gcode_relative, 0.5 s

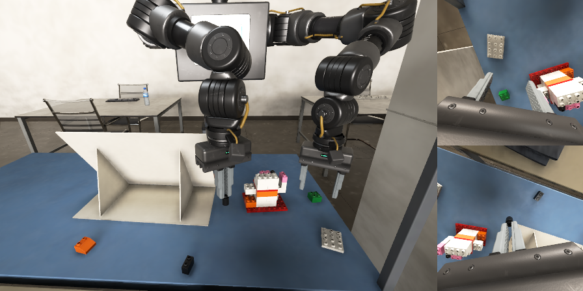R 608 -13 162, 0 0 -100, 45 -90 0, 8. L 543 240 117, -1 0 -100, -51 -86 1, 69. Base. Camera 996 -26 436, -92 1 -38, 2 100 -2

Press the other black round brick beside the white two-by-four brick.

T1 G91 G1 X-69.0 Y55.7 Z0.5 A0.3 B0.3 C9.1 S5.8
T2 G91 G1 X57.1 Y17.2 Z-47.6 A0.2 B0.0 C5.5 S68.6
